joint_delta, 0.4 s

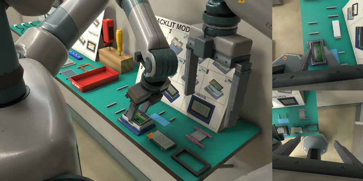R joints 99 11 -64 110 -71 113 -75, 442 14 229, 0 0 -100, 0 -100 0, 128. L joints -58 147 51 139 99 -86 18, 397 289 46, -4 47 -88, 97 23 8, 49. Torso joints 605. Camera 90 -356 550, 37 78 -50, 90 -43 -1

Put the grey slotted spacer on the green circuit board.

L498476507510489509497491
